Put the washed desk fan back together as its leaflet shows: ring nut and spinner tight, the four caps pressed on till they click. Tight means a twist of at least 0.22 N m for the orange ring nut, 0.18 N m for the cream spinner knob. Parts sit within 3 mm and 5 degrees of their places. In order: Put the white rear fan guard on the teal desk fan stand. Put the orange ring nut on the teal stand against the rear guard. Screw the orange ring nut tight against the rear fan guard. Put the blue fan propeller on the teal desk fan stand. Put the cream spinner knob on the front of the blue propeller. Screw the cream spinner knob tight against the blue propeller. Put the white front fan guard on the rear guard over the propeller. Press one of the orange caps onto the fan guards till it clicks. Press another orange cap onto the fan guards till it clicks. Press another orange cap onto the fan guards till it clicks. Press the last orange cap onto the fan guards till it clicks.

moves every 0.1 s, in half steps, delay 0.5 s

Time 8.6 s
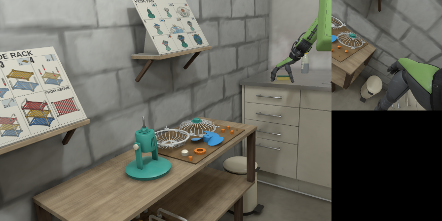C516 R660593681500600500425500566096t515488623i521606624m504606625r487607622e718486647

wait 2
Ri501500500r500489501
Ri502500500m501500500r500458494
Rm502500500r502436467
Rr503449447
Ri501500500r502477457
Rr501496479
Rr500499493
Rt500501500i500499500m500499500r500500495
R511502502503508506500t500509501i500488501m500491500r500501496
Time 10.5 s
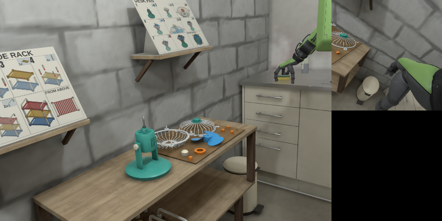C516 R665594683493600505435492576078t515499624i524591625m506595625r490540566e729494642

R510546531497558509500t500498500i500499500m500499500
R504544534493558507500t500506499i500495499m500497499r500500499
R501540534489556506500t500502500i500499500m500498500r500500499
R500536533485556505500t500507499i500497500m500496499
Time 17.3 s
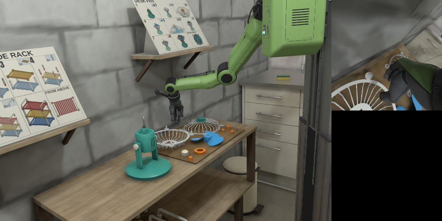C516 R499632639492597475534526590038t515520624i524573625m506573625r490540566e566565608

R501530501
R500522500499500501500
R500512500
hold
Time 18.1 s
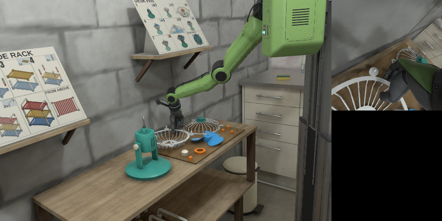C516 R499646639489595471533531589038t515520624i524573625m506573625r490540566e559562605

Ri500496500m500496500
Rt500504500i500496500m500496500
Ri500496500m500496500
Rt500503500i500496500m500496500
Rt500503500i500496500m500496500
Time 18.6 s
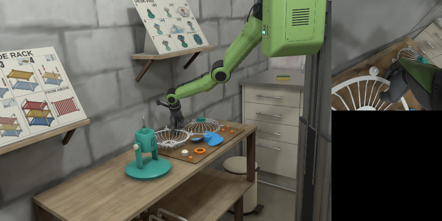C516 R499647639489595471533531589038t515520624i524573625m506573625r490540566e558562605

Rt500503500i500496500m500496500
Rt500503500i500496500m500496500
Rt500503500i500496500m500495500
Rt500503500i500496500m500495500
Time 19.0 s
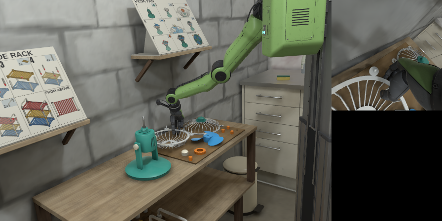C516 R499647639489595471533531589027t515525624i524568625m506567625r490540566e558562605

Rt500503500i500495500m500495500
Rt500504500i500495500m500495500
Ri500495500m500495500
Rt499504500i500495500m500495500
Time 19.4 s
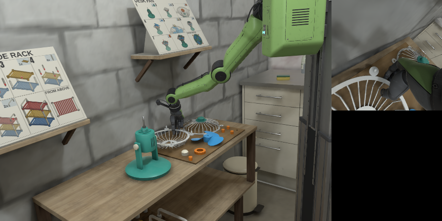C516 R499647639489595471533531589019t515529624i524563625m506562625r490540566e558562605

Rt499504500i500495500m500496500
Rt500504500i500496500
Rt500504500
Rt500504500
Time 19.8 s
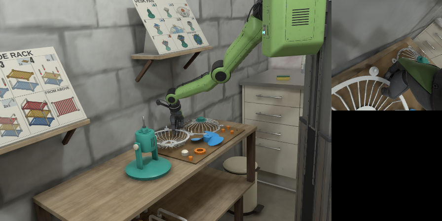C516 R499647639489595471533531589009t516532624i524557625m506556625r490540566e558562605

Rt500504500
R500498500t500504500
R500492500t500503499i499497499m500497499r500500499
R500484500501500499500t501509496i498493497m499494497r500500497
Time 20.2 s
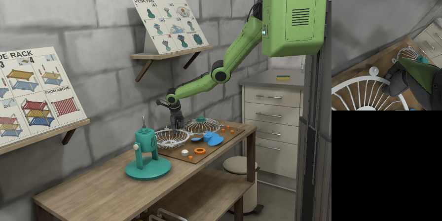C516 R499647640489595471533531589001t515536624i524552626m506552625r490540566e558562605

R500472500t502515493i497490496m499491495
R500460500504500498500t502516494r500500497
R500452500504500498500r500500497
R499454499
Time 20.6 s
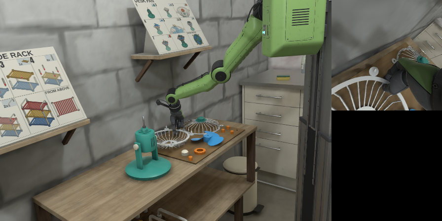C516 R499647640489595471533531589000t515540625i524551626m506551626r490540566e559562605

R497470497501500499500r500500497
Rr500501497
hold
Rr500501497
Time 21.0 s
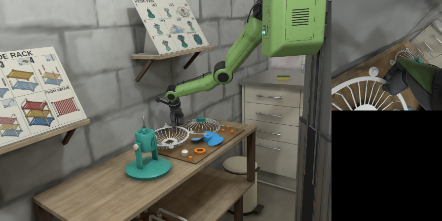C516 R499643640490596472533529590000t515541623i523550625m506550625r490540564e562564606

hold
Rr500501498
R497500497
R496500496r500501499
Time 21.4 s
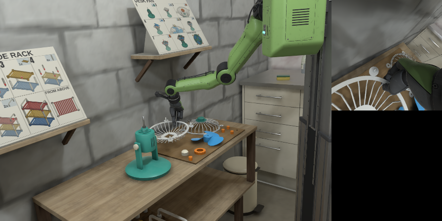C516 R499635640491596475534527590000t515542624i523550625m507550625r490541560e565564607

R496500496499500501500
hold
hold
R495492482499488499500
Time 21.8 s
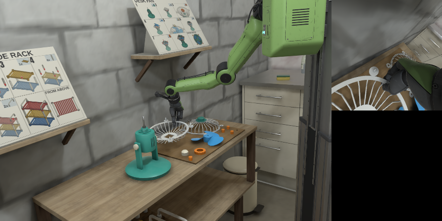C516 R499635640491596475534527590000t515542624i523550625m507550625r490542557e564564607

R494480462496472499500
R495470444494460497500
R498464435494454497500
R497458429494450497500
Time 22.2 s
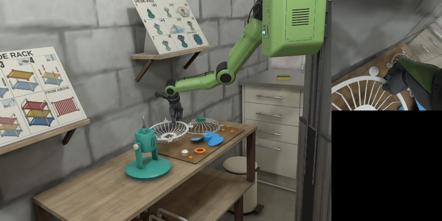C516 R499635640491596475534527590000t515542624i523550625m507550625r490543556e564564607

R499458428494450497500
R501458425494450497500t501514494
R503458423494450497500
R507456422494450500500
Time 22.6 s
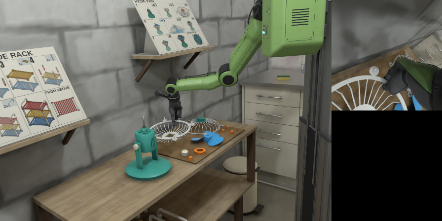C516 R498631633497596472518528594000t515542624i523550625m507550625r490543556e568567605

R510454422494450500500i498491496
R510450422494448500500
R510448422494448497500
R511448423494450497500
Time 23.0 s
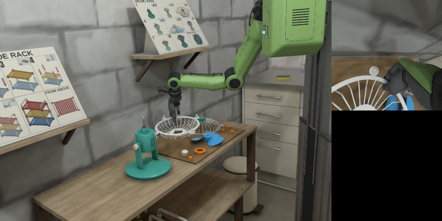C516 R499622619510595470483531594000t515542624i523550625m507550625r490543556e574571602

R513448427494454497500t502514495
R512456440496462499500
R508468456496470499500
R502484474i497492497m499494497
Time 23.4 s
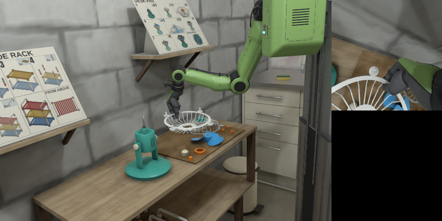C516 R502612603520594474450533580000t515542623i524549625m507550625r490543556e577575596

R500494489
R498500496499500499500
hold
B500500501
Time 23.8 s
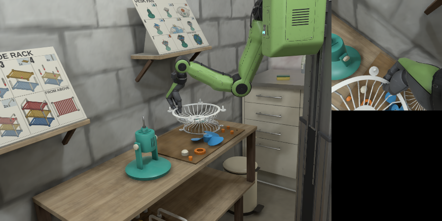C516 R505601590529594480427535558000t515543623i524549625m507549624r490543556e577576589

B502500511
Rm499493496 B504500528
B506500545
R496500496 B507500553
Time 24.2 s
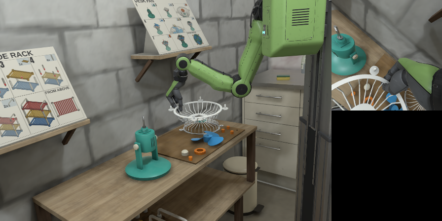C516 R506599587531593481423536553000t516542623i523550626m507549625r490543556e576576587

B507500553
B505500544
B503500528
hold
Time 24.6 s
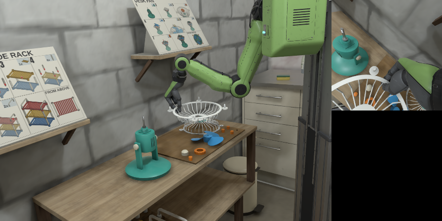C516 R504599584531593481422536551000t515542624i523550626m507549625r490543556e573576585

hold
hold
R501500499
hold
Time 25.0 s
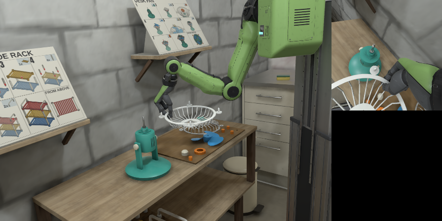C516 R493599563534593487415537537000t516542624i523550626m507549624r490543556e563576577

hold
hold
hold
R473486494
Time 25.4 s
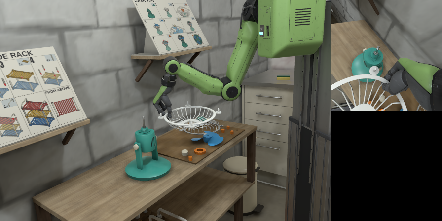C516 R492599562534593487414536536000t516542623i523550626m507549624r490543556e561576576

R442470489499498499500
R413456485498498496500
R400452484497498494500
R396452488498498496500
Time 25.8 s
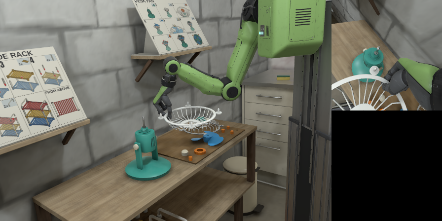C516 R493599561534593487414536536000t516542624i523550626m507549624r490543556e562576576

R402456494498498496500t501513495
R407460498499498499500
R408464496497496503500
R411470496497494506500
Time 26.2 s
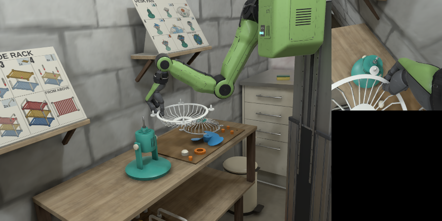C516 R485595560535593487414537535000t516542624i523550626m507549624r490543556e550572573

R419478496497496506500
R445498498497498506500
R472514501
R490516502
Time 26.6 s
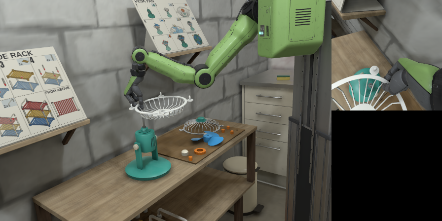C516 R461585558539591487415541533000t515542624i523550626m507549624r490543556e530557569

hold
hold
hold
hold
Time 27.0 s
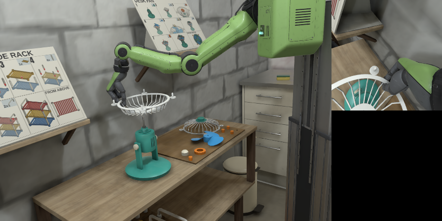C516 R444581557537592486413539530000t515542624i523550626m507549624r490543556e519543566

hold
R503498503500500500500
hold
hold
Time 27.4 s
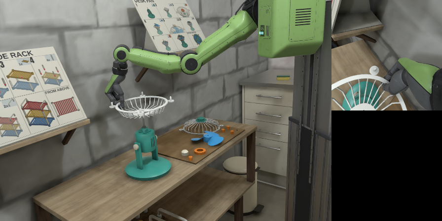C516 R443583557536592486412538530000t515542624i523550626m507549624r490543556e519543566

hold
R496508496500492500500
R493520493501488501500
R494538495500490500500
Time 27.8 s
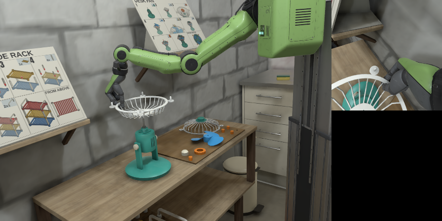C516 R443583558535593486412538530000t515542624i523550626m507549624r490543556e519543567

R497554497500496500500
R500558500
R501556499
R501544499
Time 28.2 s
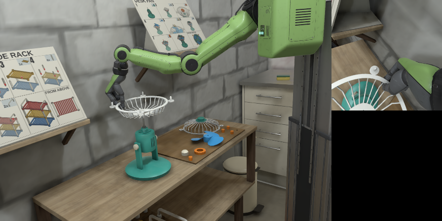C516 R443583558535593487412538529000t515542624i523550626m507549624r490543556e519543567

R501532499
R499520499
R499512499
R501504499
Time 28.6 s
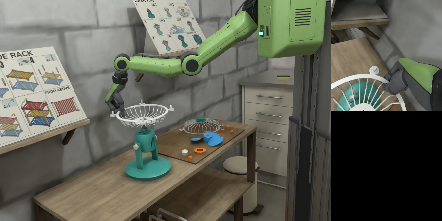C516 R442592557536593490410537524000t515542624i523550626m507549624r490543556e520544566

R501502499
hold
hold
R499498499500498500500
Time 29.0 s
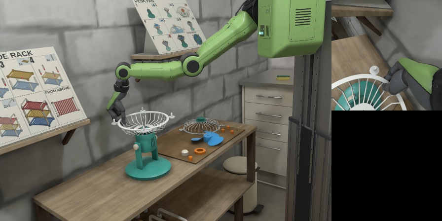C516 R442601557535593489410537524000t515542624i523550626m507549624r490543556e520545566

hold
R499502499
R501506499
R501506499
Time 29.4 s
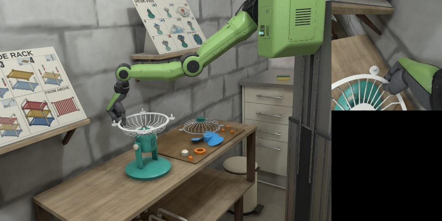C516 R442602558535593489410537524000t515542624i523550626m507549624r490543556e521545566

R501506499
R499504499
R500504500
hold
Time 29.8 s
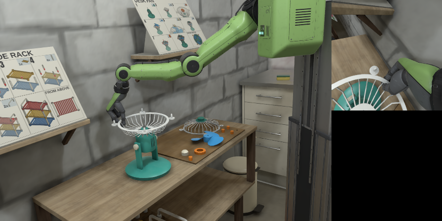C516 R442602558535593490410537524000t515542624i523550626m507549624r490543556e520545566

R501500499
hold
hold
R501496499500498500500
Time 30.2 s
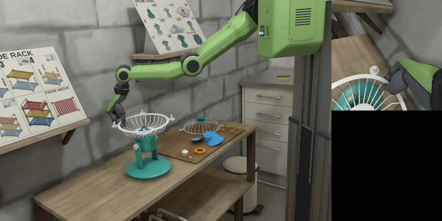C516 R442604558535593490410537524000t515542623i523550626m507549624r490543556e520545566

R501494499
R500496500501498499500
hold
R499502499
R500504497500500500500
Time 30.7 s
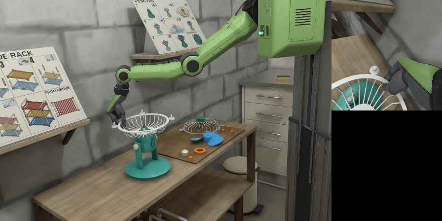C516 R442604558535593490410537524000t515542623i523550626m507549624r490543556e520545566

hold
hold
hold
Rt500507498i499495498m499497498
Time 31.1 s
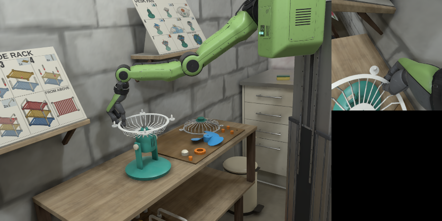C516 R442603558536593490410537523000t515542624i523550626m507549624r490543556e520544566

Rt499500500i500499500m500499500
Rt500498500i500502500m500502500
Rt501497500i500503500m500503500
Rt501497500i500505500m500504500
Rt501492500i500512500m500510500r500499502
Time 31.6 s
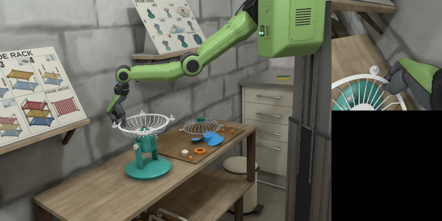C516 R442604557535593490410537522000t515542624i523550626m507549624r490543556e520544566

R500500500t500484501i500519501m500517501r500499505
Rt500483501i500518500m500519501r500499506
Rr500499506
Rm500506500r500499505
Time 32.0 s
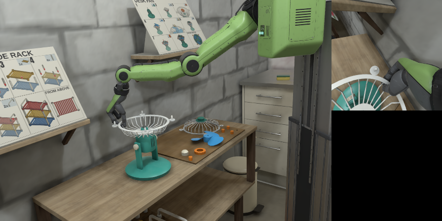C516 R442604557535593490410537522000t515539624i523552626m506551625r490543556e520544566

Rr500499504
hold
hold
hold
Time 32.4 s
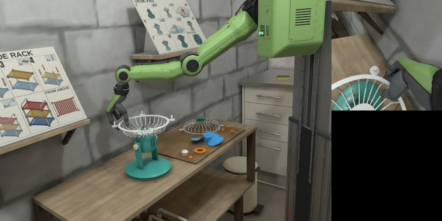C516 R442604557536593490410537522032t515524625i523571626m506570626r490542561e520544566

R500488500
R500468500
R496446499502498504500
R487432499502492513500
R474438498504484525500
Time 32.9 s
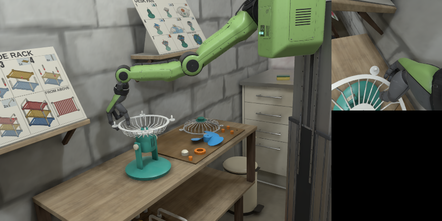C516 R442604557536593490410537522038t515520625i523574626m506573625r490540566e520544566

R462462497507476539500
R456484497509472549500
R456488503512472552500
R461486507515474552500
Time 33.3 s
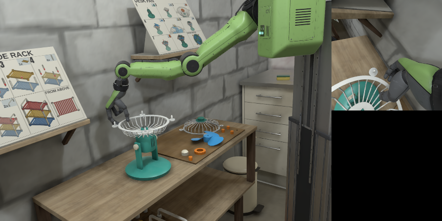C516 R442598557534593491409536522038t515520625i523574626m506573625r490540566e520545566

R468488514516476553500
R481492521518480555500
R497494530518482555500
R524492542515488555500
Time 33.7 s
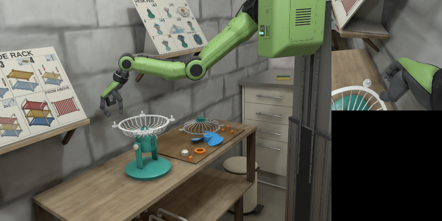C516 R435589557514599497402515510038t515520625i523574626m506573625r490540566e525550567

R556486555508492553500
R585478552499492551500
R608470540492486547500
R618464520490480543500
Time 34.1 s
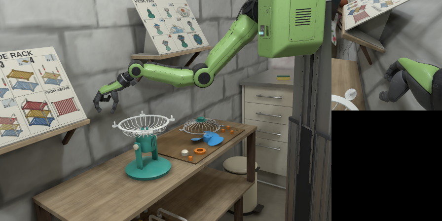C516 R425586561471595509405472489038t515520625i523574626m506573625r490540566e533560571

R622458498491472536500
R621456479495468528500
R618454464497468524500
R603456459496470519500
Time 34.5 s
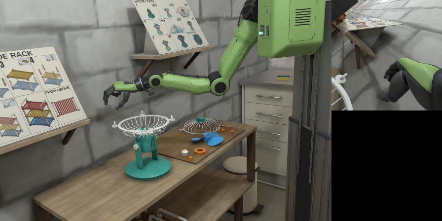C516 R434582571436576511423439480038t515520625i523574626m506573625r490540566e554572584

R582464464498476514500
R553478475497484509500
R524492489
hold
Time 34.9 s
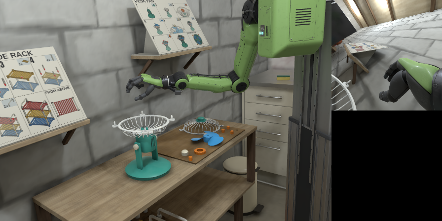C516 R458572571418556494447420471038t515520625i523574626m506573625r490540566e580574603

hold
R499500501500500500500
hold
hold
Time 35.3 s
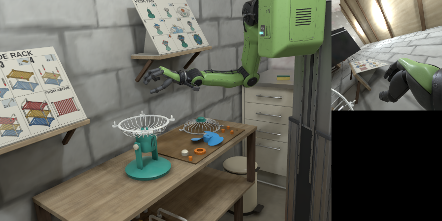C516 R476564562414547479462414464038t515520625i523574626m506573625r490540566e592570611

R499500501
hold
R500500500
hold
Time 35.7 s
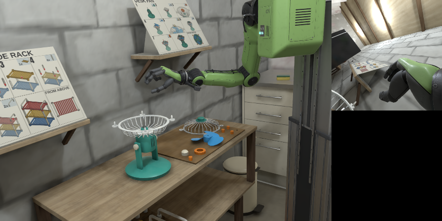C516 R476564562414547478463414464038t515520625i523574626m506573625r490540566e592570612

hold
R500496500
R500484500e501482501
R500466500e500464500
R501452499e500452503
R503446500e497452506
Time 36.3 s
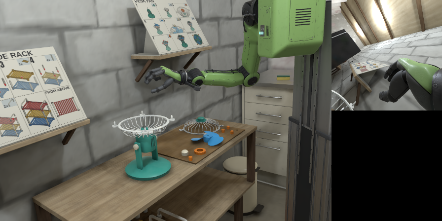C516 R476564562414546478463414464038t515520625i523574626m506573625r490540566e592570612

R500446500e496450507
R499452501e497454503
R500464500e504458496
R501482501e505476494
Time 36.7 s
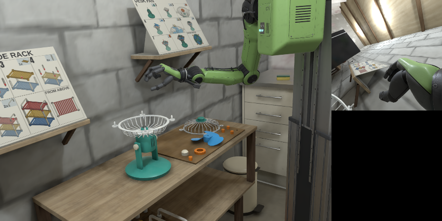C516 R476562562414546478463414464038t515520625i523574626m506573625r490540566e592566612

hold
R501500499500500500500
hold
hold
